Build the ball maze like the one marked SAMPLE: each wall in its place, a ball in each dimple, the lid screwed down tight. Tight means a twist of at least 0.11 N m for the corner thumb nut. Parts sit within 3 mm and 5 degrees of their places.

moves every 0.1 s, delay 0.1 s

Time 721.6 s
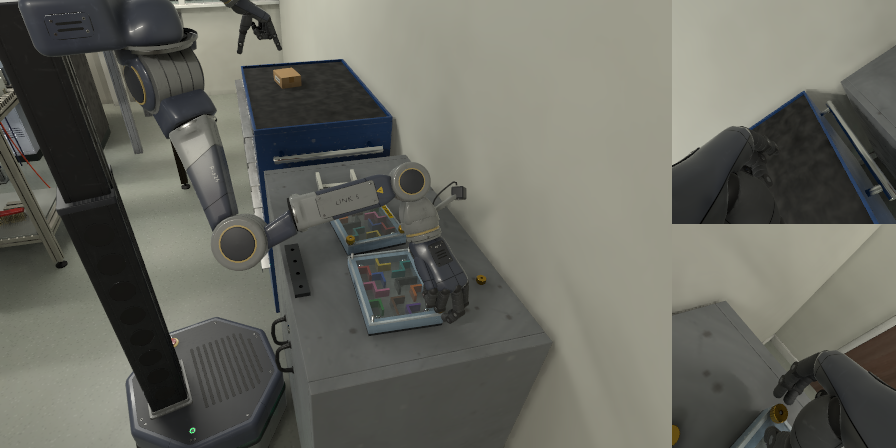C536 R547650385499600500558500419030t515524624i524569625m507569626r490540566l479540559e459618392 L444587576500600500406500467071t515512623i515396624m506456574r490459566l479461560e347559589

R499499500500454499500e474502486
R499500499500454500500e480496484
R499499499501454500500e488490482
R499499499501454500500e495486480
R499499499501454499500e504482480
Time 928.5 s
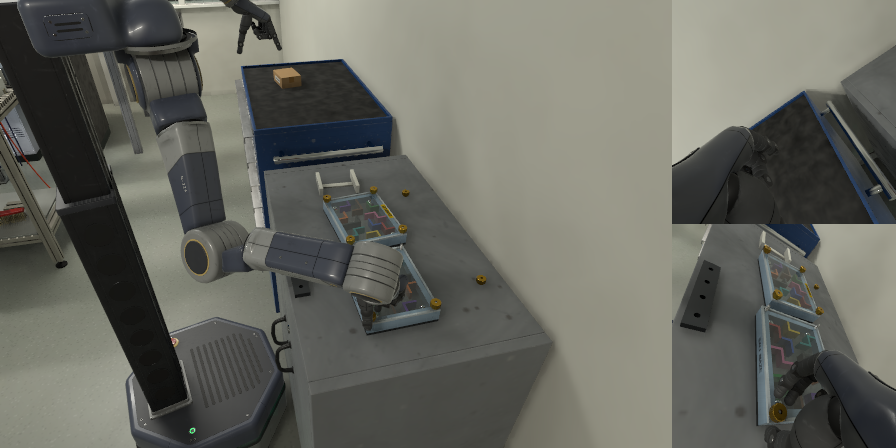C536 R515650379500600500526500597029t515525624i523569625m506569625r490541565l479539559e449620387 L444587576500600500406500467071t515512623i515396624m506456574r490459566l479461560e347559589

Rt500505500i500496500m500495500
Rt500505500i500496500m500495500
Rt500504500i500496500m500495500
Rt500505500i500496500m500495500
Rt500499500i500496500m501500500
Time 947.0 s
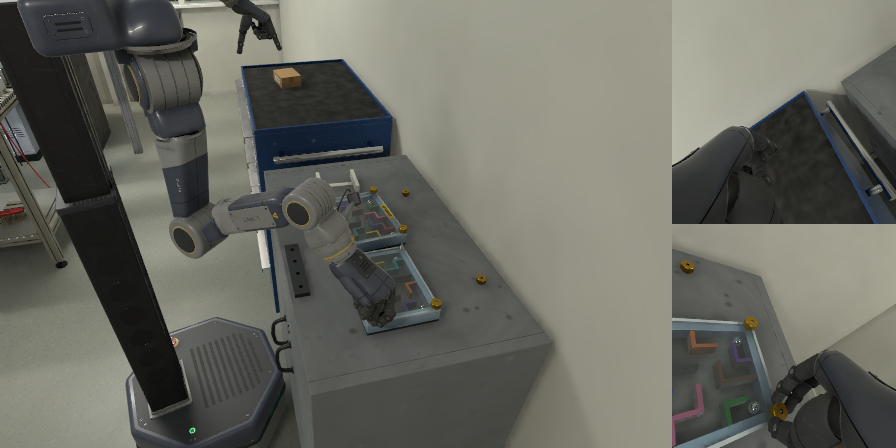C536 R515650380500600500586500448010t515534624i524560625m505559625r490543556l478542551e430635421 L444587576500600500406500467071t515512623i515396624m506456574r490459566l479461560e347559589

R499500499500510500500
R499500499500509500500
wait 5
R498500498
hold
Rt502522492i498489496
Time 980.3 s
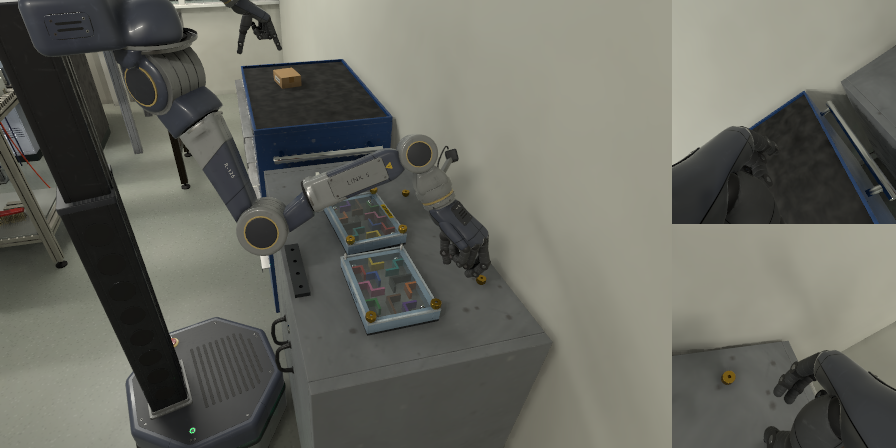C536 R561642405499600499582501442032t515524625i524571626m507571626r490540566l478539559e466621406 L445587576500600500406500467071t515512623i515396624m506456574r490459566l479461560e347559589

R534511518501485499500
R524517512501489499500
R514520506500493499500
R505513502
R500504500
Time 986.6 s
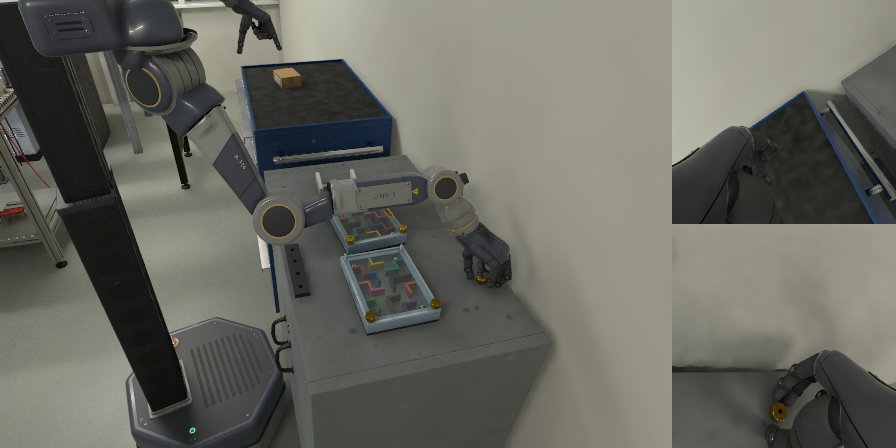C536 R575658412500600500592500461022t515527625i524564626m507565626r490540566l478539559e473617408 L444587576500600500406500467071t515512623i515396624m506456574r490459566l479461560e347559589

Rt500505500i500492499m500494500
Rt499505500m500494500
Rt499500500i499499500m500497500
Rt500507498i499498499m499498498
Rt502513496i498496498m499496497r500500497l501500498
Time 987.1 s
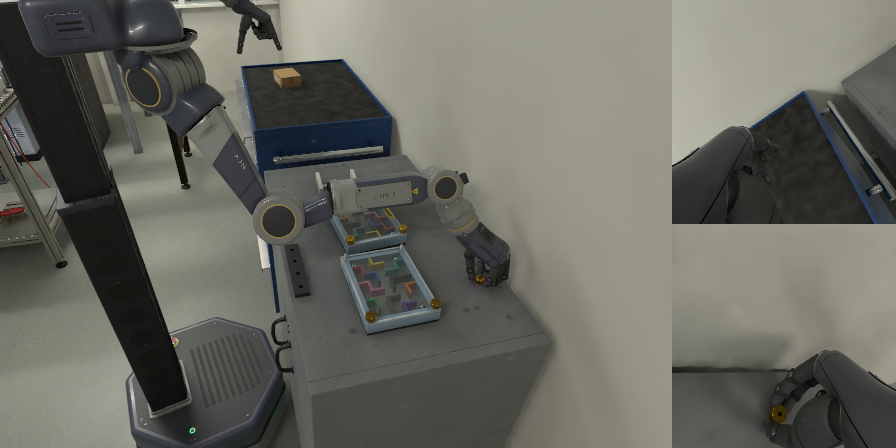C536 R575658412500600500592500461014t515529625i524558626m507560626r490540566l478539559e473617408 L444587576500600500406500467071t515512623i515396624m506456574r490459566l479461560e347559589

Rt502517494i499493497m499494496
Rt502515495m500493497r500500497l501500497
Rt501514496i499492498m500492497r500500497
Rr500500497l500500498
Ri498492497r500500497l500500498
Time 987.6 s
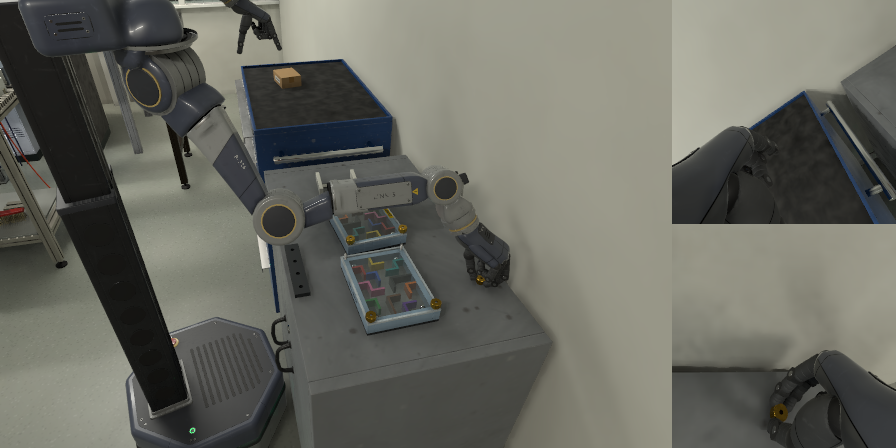C536 R575658412500600500592500461011t515532624i525557626m506560625r490540561l479540556e473617408 L444587576500600500406500467071t515512623i515396624m506456574r490459566l479461560e347559589

hold
Rr500501497l500501498
hold
Rl500501498
Rr499501498l500501498
hold
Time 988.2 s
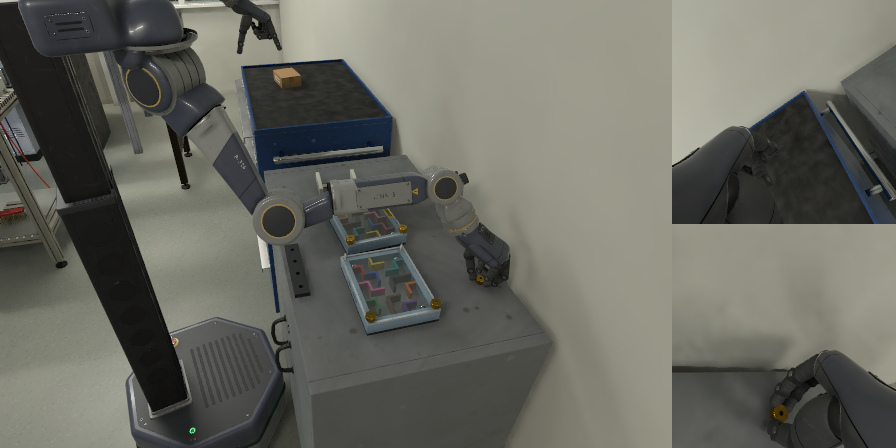C536 R575658412500600500592500461011t515532624i524557625m506560625r490541558l479541552e473617408 L444587576500600500406500467071t515512623i515396624m506456574r490459566l479461560e347559589

hold
Rr500502499
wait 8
Rt503515496
hold
hold
hold
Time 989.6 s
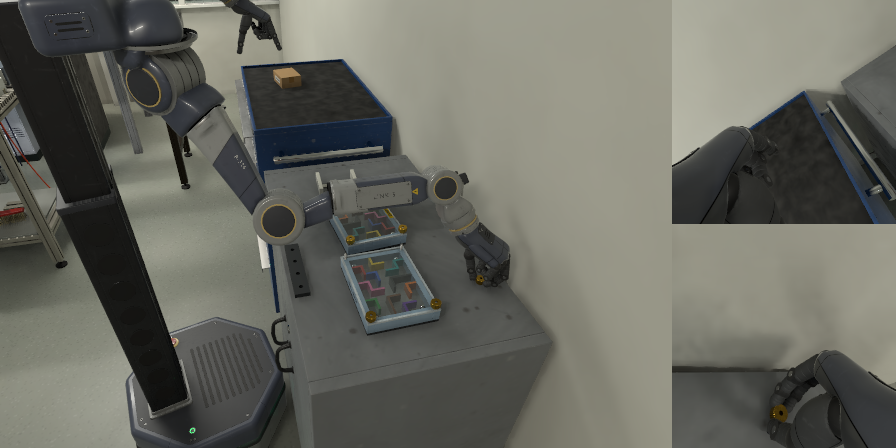C536 R575658412500600500592500461011t516532625i524557625m506560625r490543556l478541551e473617408 L444587576500600500406500467071t515512623i515396624m506456574r490459566l479461560e347559589

hold
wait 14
Rt501515495i498493498
hold
hold
hold
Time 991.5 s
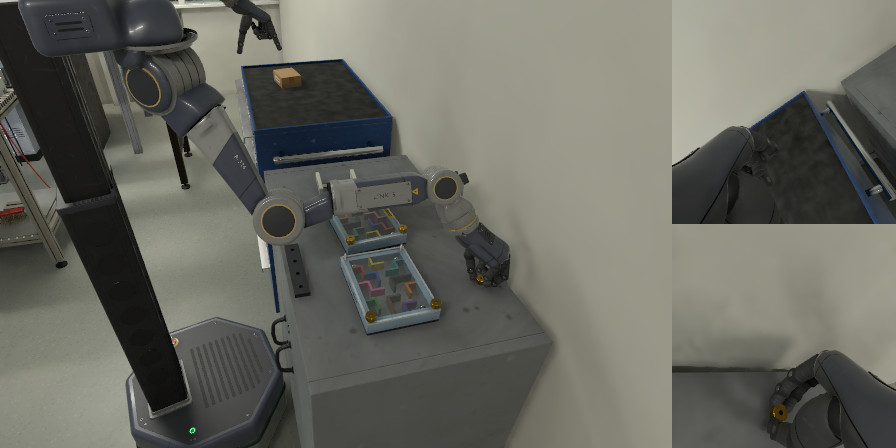C536 R575658412500600500592500461011t515532624i524557626m506560625r490543556l478541551e473617408 L444587576500600500406500467071t515512623i515396624m506456574r490459566l479461560e347559589

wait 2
R499497499
R499493499
R499490500
R499488501
R499484501
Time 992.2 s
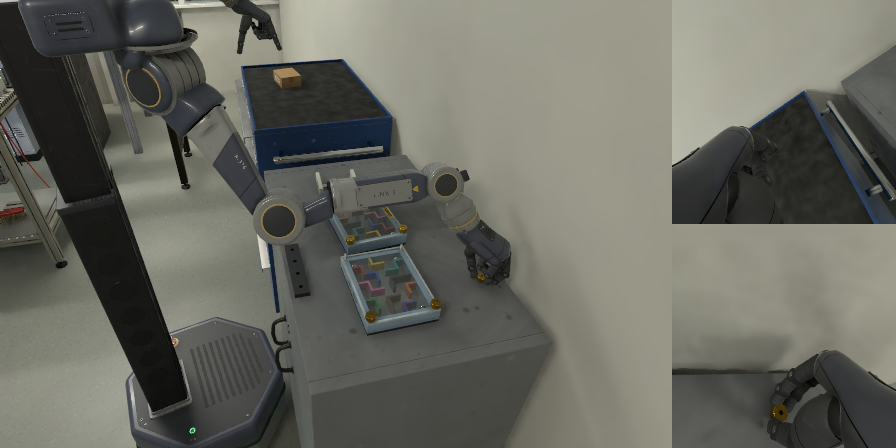C536 R575655412501600500592500461011t515532624i524557626m506560625r490543556l478541551e473616408 L444587576500600500406500467071t515512623i515396624m506456574r490459566l479461560e347559589

R498480500
R494478500500497500500
R489479501500493500500
R483483502500488500500
R477488502500485500500e484508490
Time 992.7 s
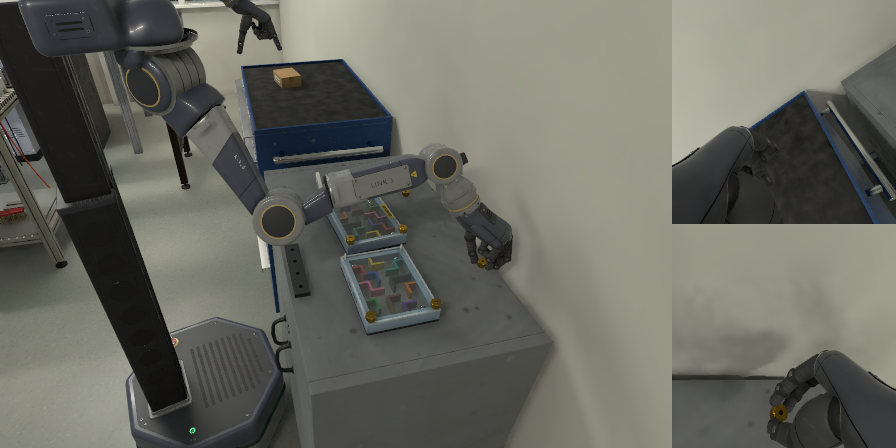C536 R573646412501600500594499465011t515532624i524557626m506560625r490543556l478541551e473616406 L444587576500600500406500467071t515512623i515396624m506456574r490459566l479461560e347559589

R474492502500483500500
R473494503500483500500
R474495503500483501500
R474496503500482501500
R475497503501483500500
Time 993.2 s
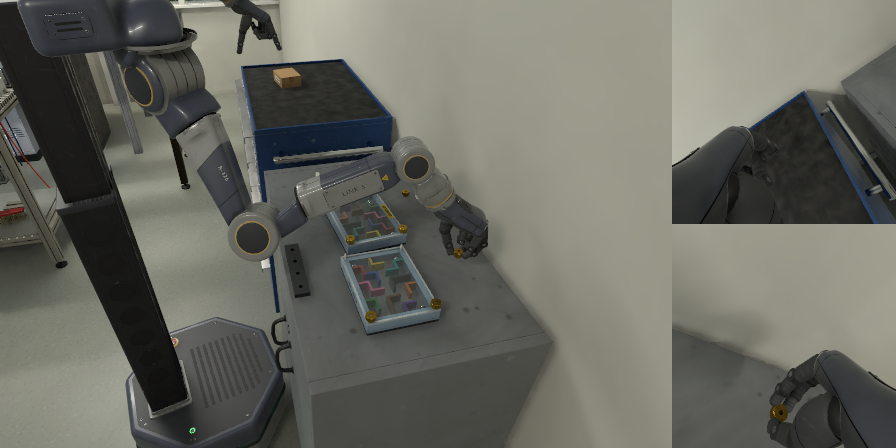C536 R559641414501600500600499496011t515532624i524557626m506560625r490543556l478541551e463622403 L444587576500600500406500467071t515512623i515396624m506456574r490459566l479461560e347559589

R475498503501484500500
R475499503500483501500
R474500503500483501500
R475499503500483500500
R475499503500483500500
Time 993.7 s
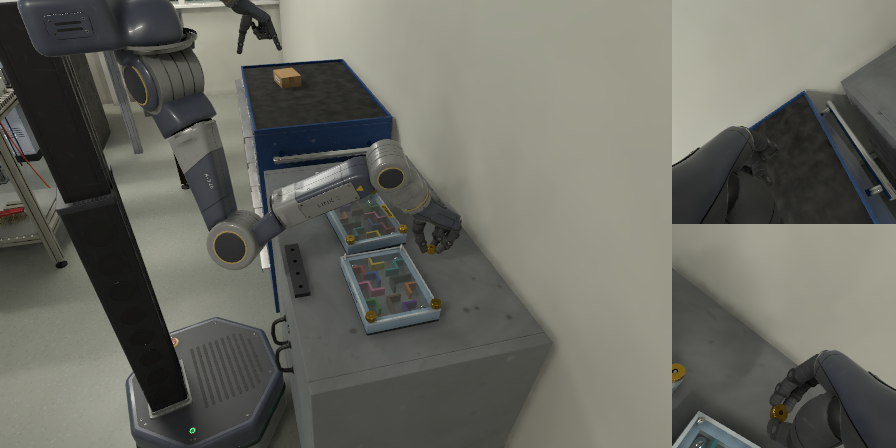C536 R546641416500600500596500528011t515532624i524557626m506560625r490543556l478541551e453626402 L444587576500600500406500467071t515512623i515396624m506456574r490459566l479461560e347559589

R475499503500483501500
R475500503500483501500e489502497
R475500502500483500500e489502497
R475501502501483500500
R475501502501483501500
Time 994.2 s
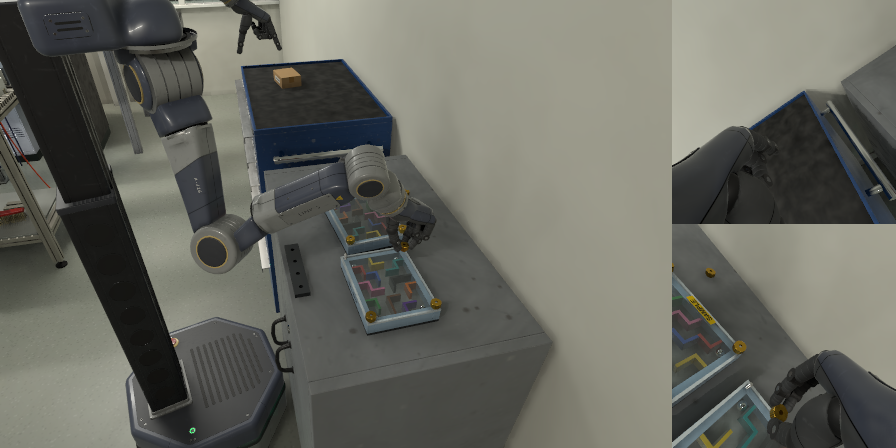C536 R532641418501600500582500557011t515532624i524557626m506560625r490543556l478541551e446628402 L444587576500600500406500467071t515512623i515396624m506456574r490459566l479461560e347558589

R475500502500483501500t500514496i498492497
R475500503500483501500
R475501502500483500500
R475501502500483500500
R475501503500484501500
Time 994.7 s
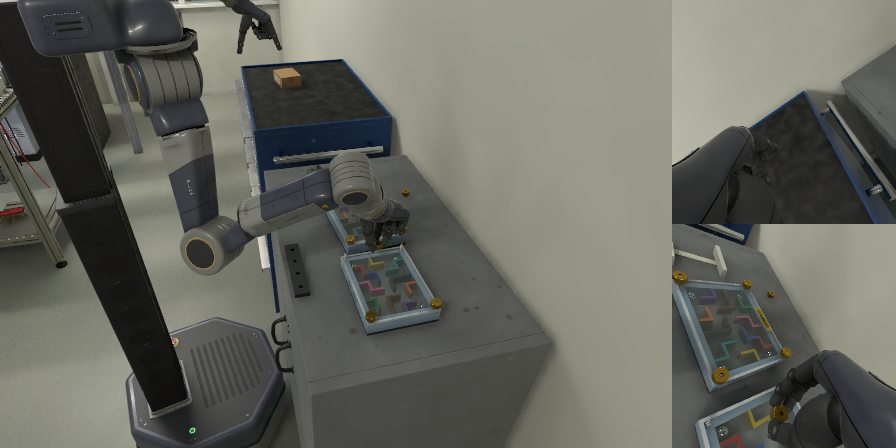C536 R519641419501600500559500581011t514532624i524557625m506560625r490543556l478541551e441630403 L444587576500600500406500467071t515512623i515396624m506456574r490459566l479461560e347559589

R475502503500483501500
R476504502500483500500
R479507502500486500500t503514495
R483510502500489501500
R490507502500493501500
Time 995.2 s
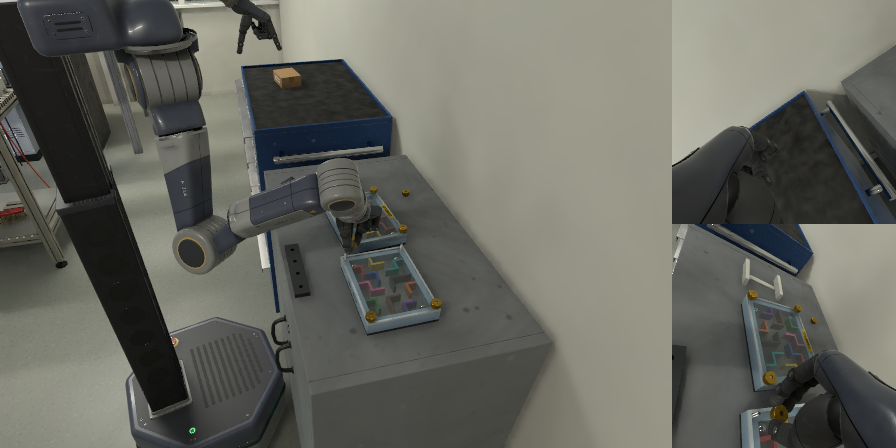C536 R505644421501600500530500595011t514532624i524557625m506560625r490543556l478541551e436632406 L444587576500600500406500467071t515512623i515396624m506456574r490459566l479461560e347559589

hold
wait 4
R499500499
hold
hold
R499500499
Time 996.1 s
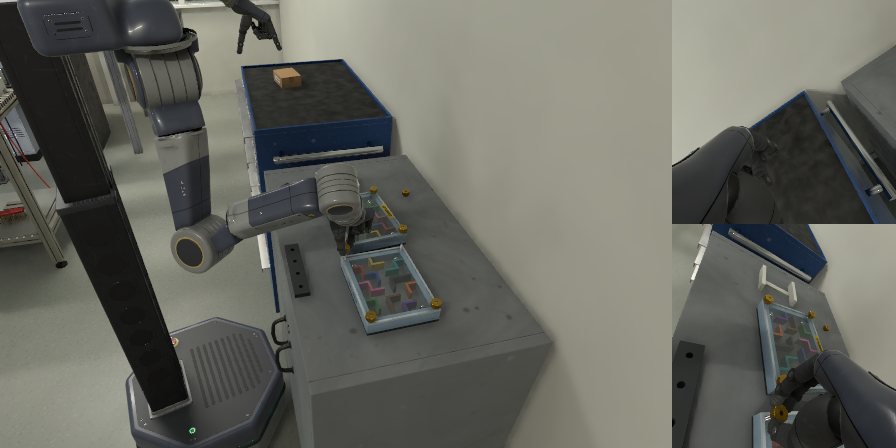C536 R504645422500600500526500597011t515532624i524557625m506560625r490543556l478541551e436632407 L444587576500600500406500467071t515512623i515396624m506456574r490459566l479461560e347559589

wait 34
Rt503514496i498492497m500492496
hold
hold
hold
hold
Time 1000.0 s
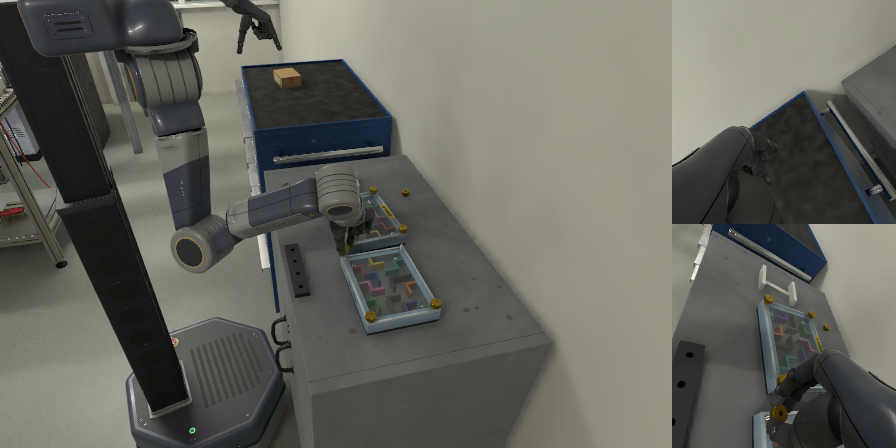C536 R504645422500600500526500597011t516532624i524557625m506559625r490543556l478541551e436632407 L444587576500600500406500467071t515512623i515396624m506456574r490459566l479461560e347559589

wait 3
R500501500
R500502500
R500502500
R500502499
Rt500514496m500493497
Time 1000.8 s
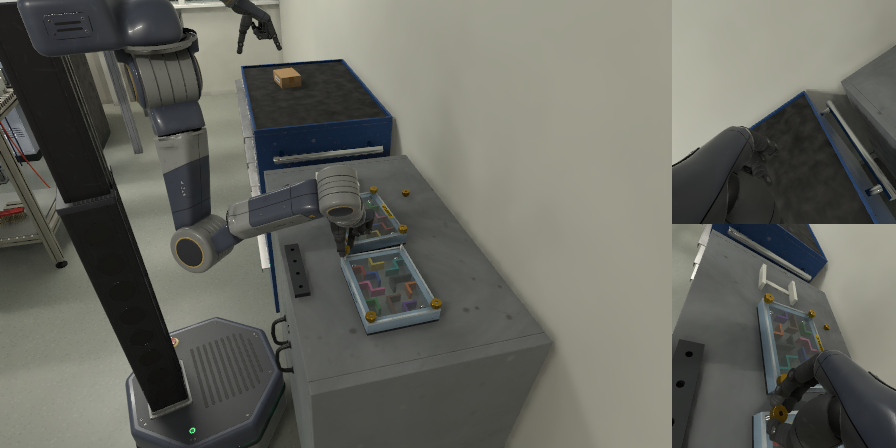C536 R504646422500600500526500597011t516531624i524557625m506559625r490543556l478541551e436632407 L444587576500600500406500467071t515512623i515396624m506456574r490459566l479461560e347559589

hold
hold
hold
hold
hold
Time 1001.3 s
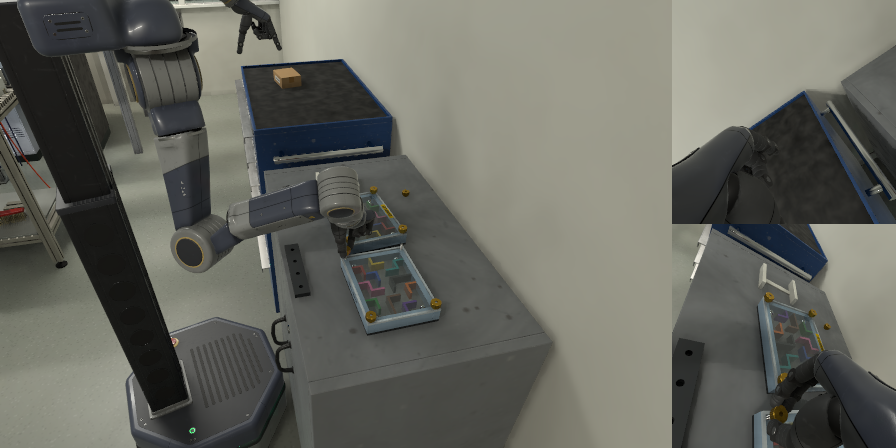C536 R504647422500600500526500597011t515531624i524556625m507559625r490543556l478541551e436632407 L444587576500600500406500467071t515512623i515396624m506456574r490459566l479461560e347559589

R500500500
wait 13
Rt502515496
hold
hold
hold
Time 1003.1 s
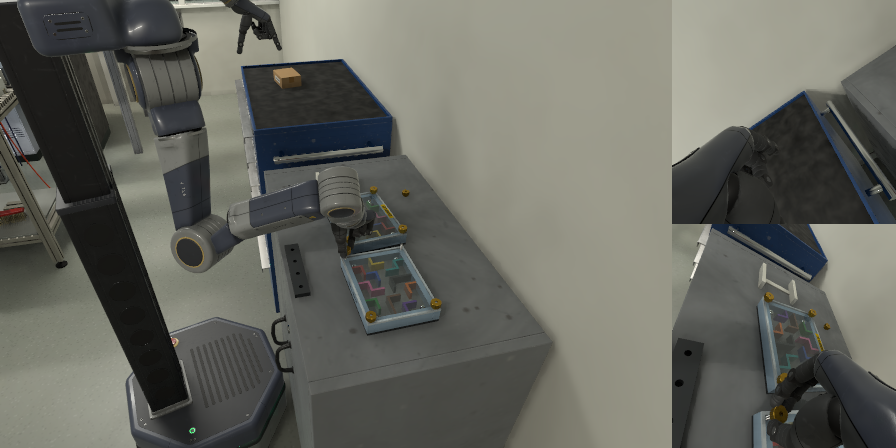C536 R504647422500600500526500597011t515531625i524556625m507559625r490543556l478541551e436632407 L444587576500600500406500467071t515512623i515396624m506456574r490459566l479461560e347559589

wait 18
Ri499494498m499493498
hold
hold
hold
hold
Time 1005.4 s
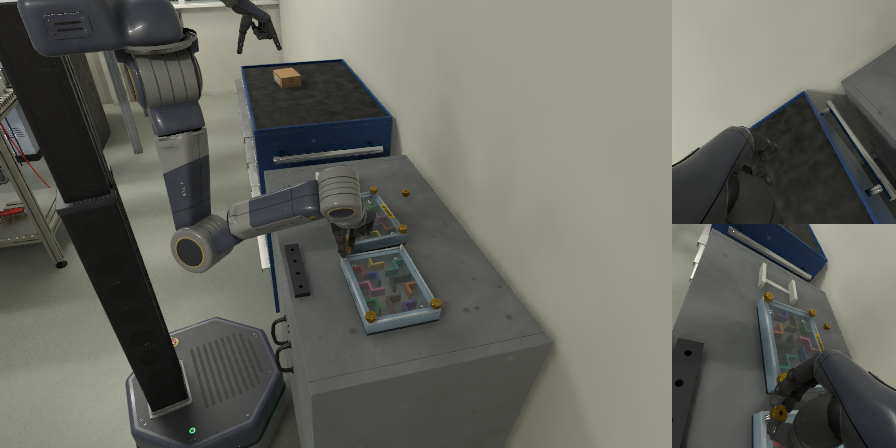C536 R504647422500600500526500597011t515532624i524557625m506560626r490543556l478541551e436632407 L444587576500600500406500467071t515512623i515396624m506456574r490459566l479461560e347559589

hold
R499499500
hold
R498500500
hold
R499501500
hold
R499502500
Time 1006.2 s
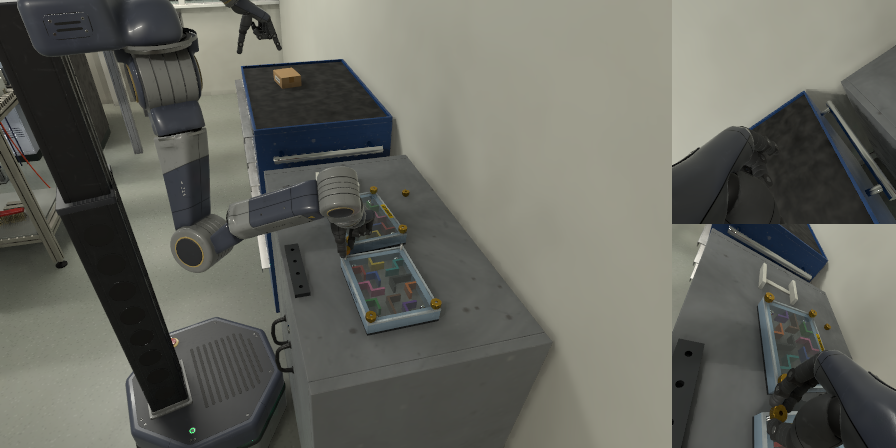C536 R504647422500600500526500597011t515532624i524557625m506560626r490543556l478541551e436632407 L444587576500600500406500467071t515512623i515396624m506456574r490459566l479461560e347559589

hold
R499502500
hold
hold
R499500500
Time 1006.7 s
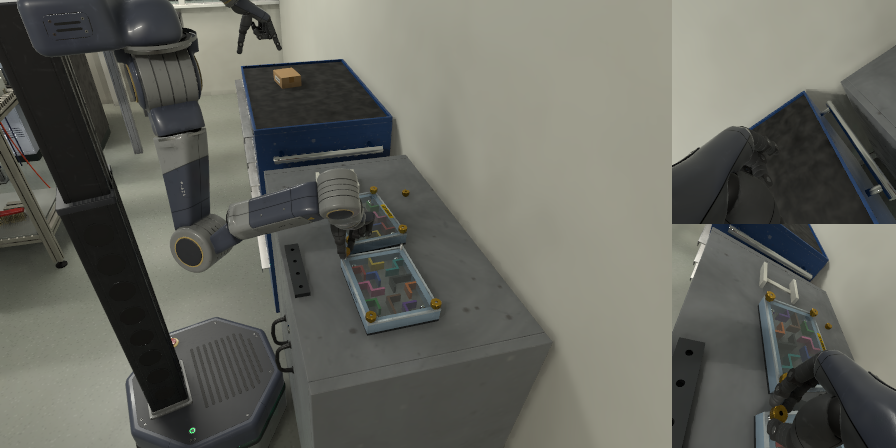C536 R504648422500600500526500597011t515532624i524556625m506559626r490543556l478541551e435632408 L444587576500600500406500467071t515512623i515396624m506456574r490459566l479461560e347559589

hold
hold
hold
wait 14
Ri498493497m500492496
hold
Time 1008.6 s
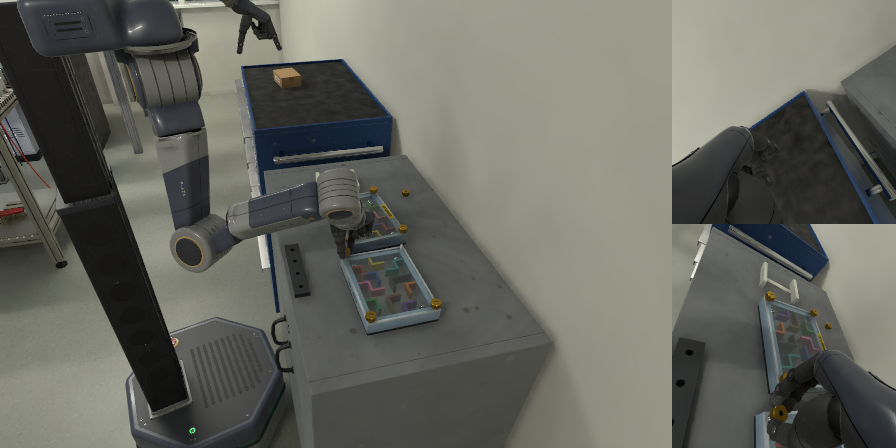C536 R504648422500600500526500597011t515532624i524556625m506559626r490543556l478541551e435632408 L444587576500600500406500467071t515512623i515396624m506456574r490459566l479461560e347559589

hold
hold
hold
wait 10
Ri498495498
hold
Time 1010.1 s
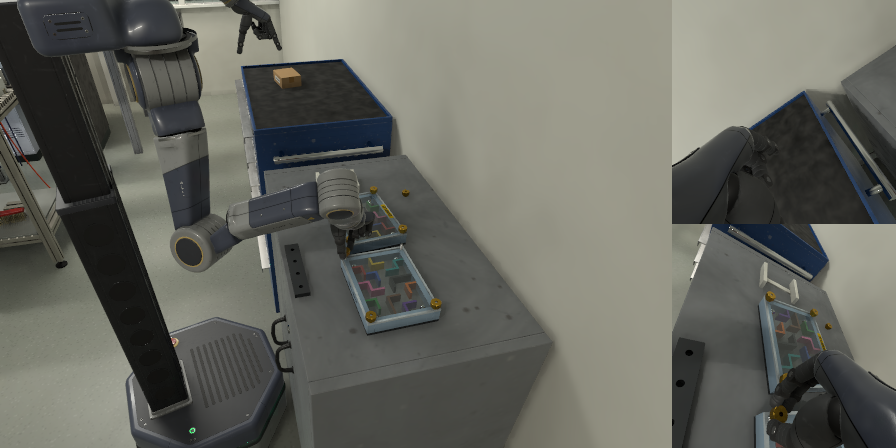C536 R504648422500600500526500597011t515531625i524556625m507559625r490543556l478541551e435632408 L444587576500600500406500467071t515512623i515396624m506456574r490459566l479461560e347559589

hold
hold
hold
hold
hold
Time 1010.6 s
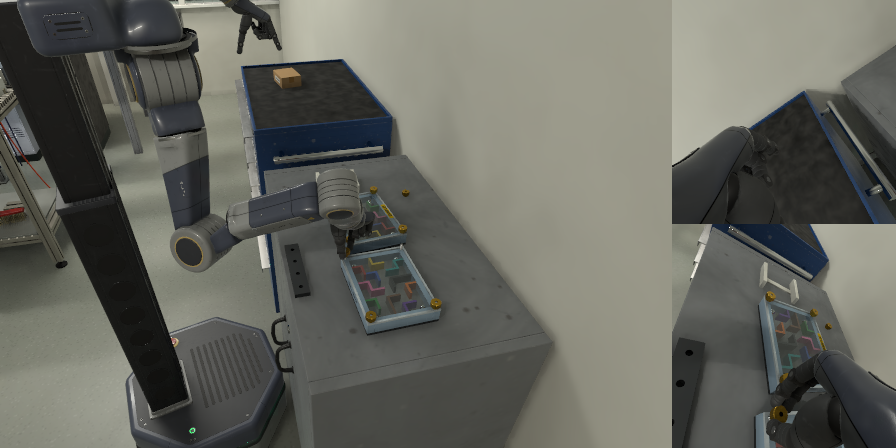C536 R504648422500600500526500597011t516531625i523557625m507559625r490543556l478541551e435632408 L444587576500600500406500467071t515512623i515396624m506456574r490459566l479461560e347559589

hold
hold
hold
Rt500515495m499493497
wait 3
R500500499
R500501499
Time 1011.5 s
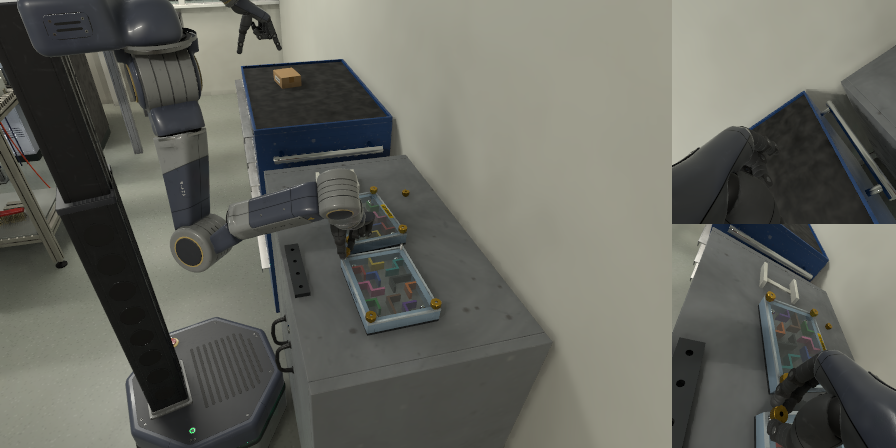C536 R504648422500600500526500597011t515531624i523557625m506559625r490543556l478541551e435632408 L444587576500600500406500467071t515512623i515396624m506456574r490459566l479461560e347559589

R499502500
R499503500
R500503500
hold
R500501500
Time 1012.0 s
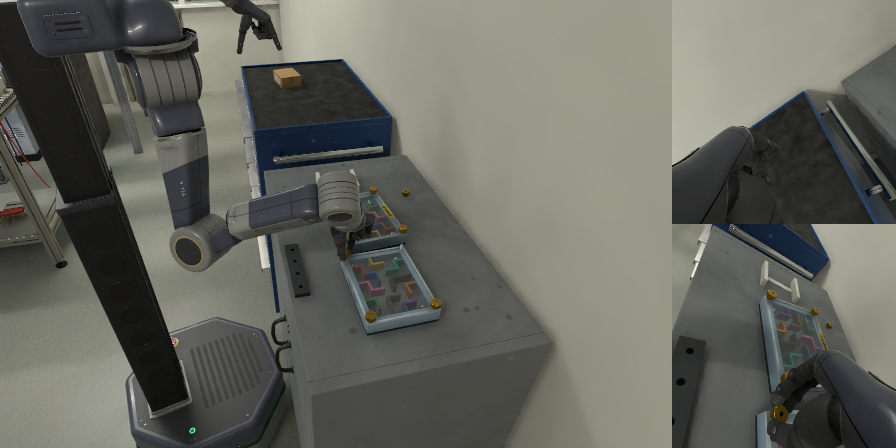C536 R504649422500600500526500597011t515531624i523557625m506559625r490543556l478541551e435632409 L444587576500600500406500467071t515512623i515396624m506456574r490459566l479461560e347559589

hold
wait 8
Rt499515496i500495499
hold
hold
hold
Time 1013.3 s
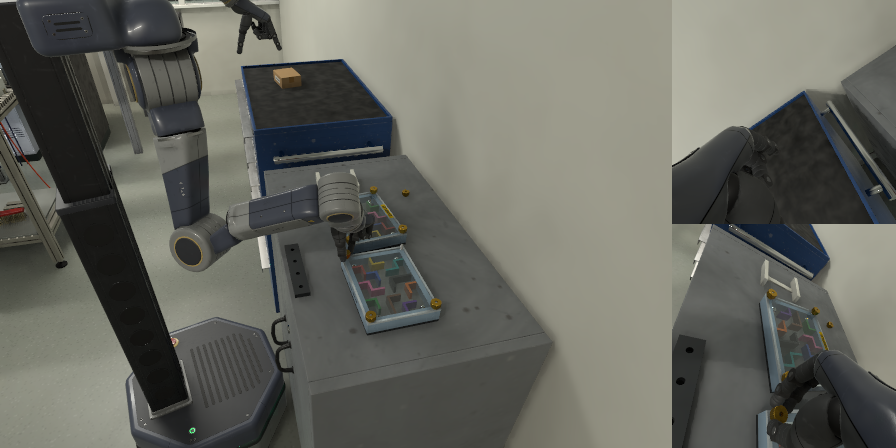C536 R504649422500600500526500597011t515531625i524556625m506559625r490543556l478541551e435632409 L444587576500600500406500467071t515512623i515396624m506456574r490459566l479461560e347559589

hold
hold
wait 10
R499500500500501500500
R499500500500504500500
R500500499500508500500t501516495
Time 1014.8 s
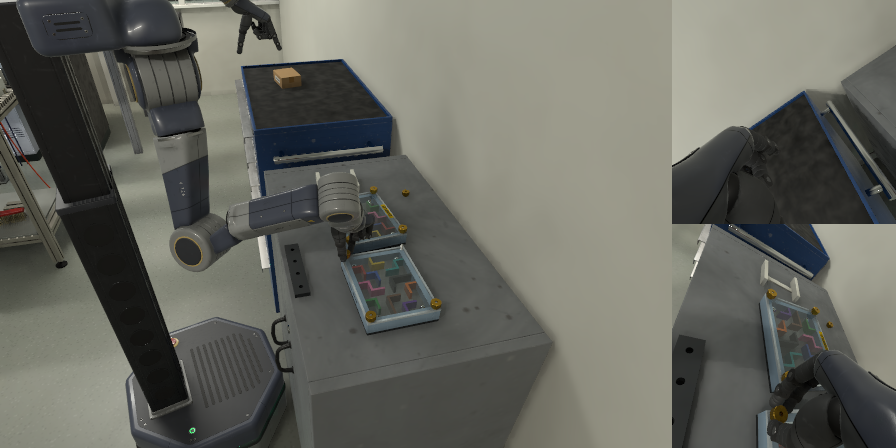C536 R504649422500600500527500596011t514531625i524556625m506559625r490543556l478541551e435632409 L444587576500600500406500467071t515512623i515396624m506456574r490459566l479461560e347559589

R500500499500513500500
R500500500500517500500
R500501500500518499500
R500501499500518499500
R500500499500519500500
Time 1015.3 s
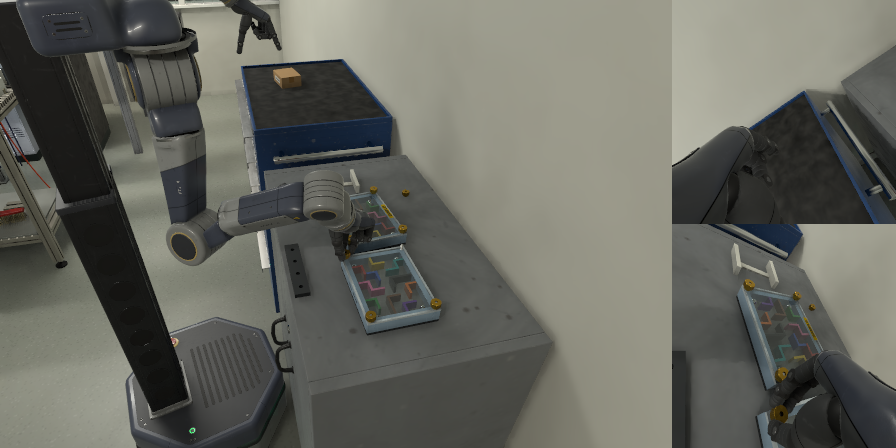C536 R504649422500600500553500585011t514532624i524556625m506559625r490543556l478541551e429635418 L444587576500600500406500467071t515512623i515396624m506456574r490459566l479461560e347558589

R501500499500519500500
R501500499500518500500
R500500499500518500500
R500501499500519500500i498495498
R501501499500519500500
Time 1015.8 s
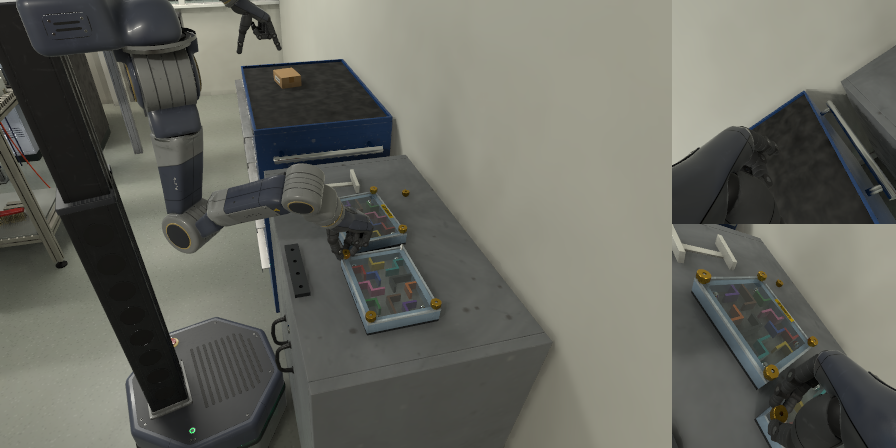C536 R504649422500600500577500564011t514532624i524556625m506559625r490543556l478541551e425635427 L444587576500600500406500467071t515512623i515396624m506456574r490459566l479461560e347558589

R500501499500518500500
R500501498500518500500
R501501498500518500500
R501501498499518500500
R500501498499519500500
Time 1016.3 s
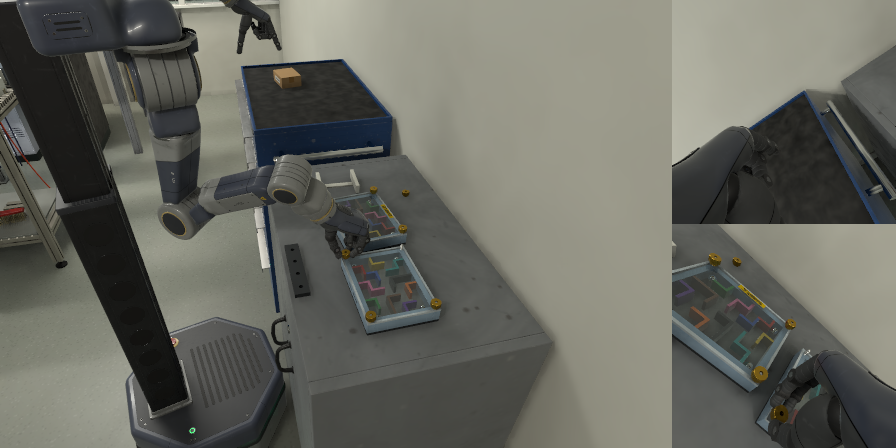C536 R504650422500600500595500530011t514532624i524556625m506559625r490543556l478541551e418634438 L444587576500600500406500467071t515512623i515396624m506456574r490459566l479461560e347558589

R500501498500519500500
R500501497500518500500
R500501497500518500500
R500501497500519500500
R500501497500519500500t503515495i499494498
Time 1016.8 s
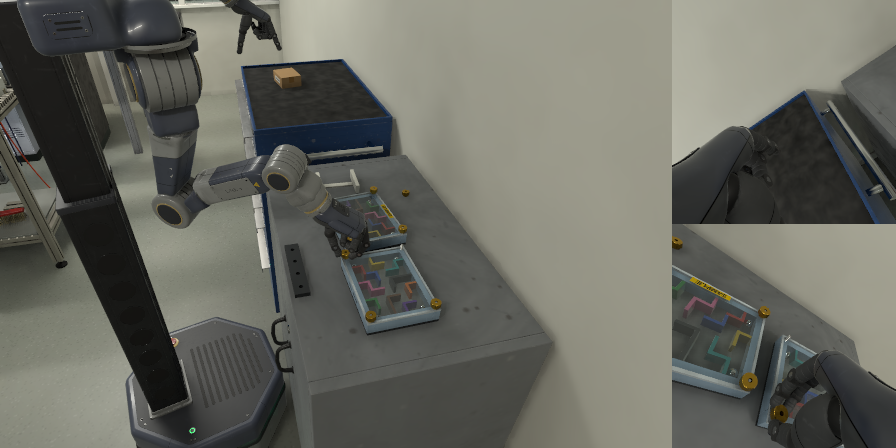C536 R504650422500600500600500499011t514532624i524557625m506559625r490543556l478541551e414632444 L444587576500600500406500467071t515512623i515396624m506456574r490459566l479461560e347558589

R500501497500518500500e495497509
R500501498500518500500e497497508
R500501498500519500500e498499505
R500501497500519500500e499500501
R500500497500518500500e502501498
